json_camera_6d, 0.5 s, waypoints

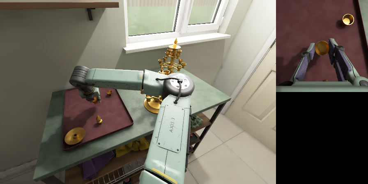R -254 42 671, -13 41 90, 96 -17 21, 35. Base. Camera 520, 0 -79 -62
{"arm": {"position": [-0.254, 0.042, 0.671], "rotation": [-0.239, -0.899, 0.368, 0.962, -0.168, 0.213], "gripper": 0.035}, "base": [0.000, 0.000, 0.000]}

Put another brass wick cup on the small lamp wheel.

{"arm": {"position": [-0.109, -0.068, 0.636], "rotation": [-0.522, -0.812, 0.262, 0.803, -0.364, 0.471], "gripper": 0.027}, "base": [0.000, 0.000, 0.000]}
